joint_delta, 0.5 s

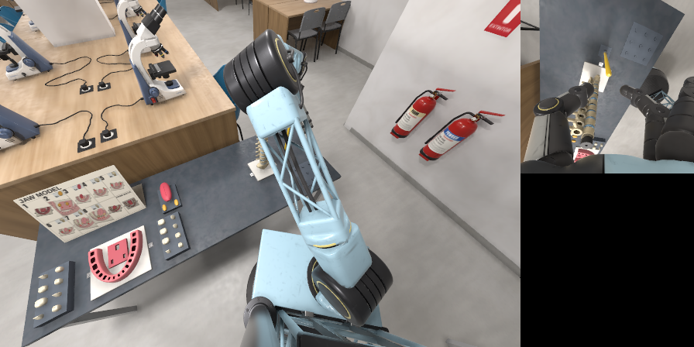R joints -48 48 -52 87 38 67 114, 766 190 375, -3 -4 -100, -58 -81 5, 45, tips 0 -35 176, 30 125 157, 0 33 178, -30 125 157. Torso joints 580. Camera 9 215 998, 54 9 -84, 16 -99 0

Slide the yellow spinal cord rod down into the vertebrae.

R517511504485500502446500t500500500i500500501m500500500r500500500
